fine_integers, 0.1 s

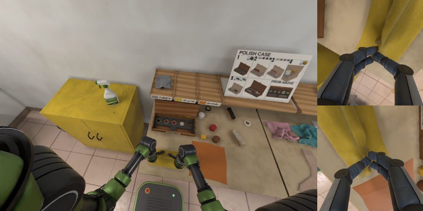R 349 -92 865, 34 2 -94, 90 -28 32, 0, tips 0 -6 146, 12 4 148, -12 5 147. L 361 82 866, 35 -3 -94, -91 -27 -33, 0, tips 0 15 144, 12 3 145, -12 2 145. Base. Camera 105 10 1811, 59 9 -80, 14 -99 0
34851,-9188,86462,23337,17516,4284,0,0,-633,14637,1151,411,14781,-1152,479,14736,36103,8195,86563,-23187,17720,-4398,0,0,1485,14389,1152,303,14511,-1151,159,14471,0,0,0

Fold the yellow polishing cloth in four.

35981,-9244,85291,24622,16643,3460,23,0,467,14201,1152,-511,14411,-1151,-386,14391,37230,8174,85489,-24481,16867,-3485,0,0,798,14171,1151,845,14266,-1152,619,14259,1,9,1
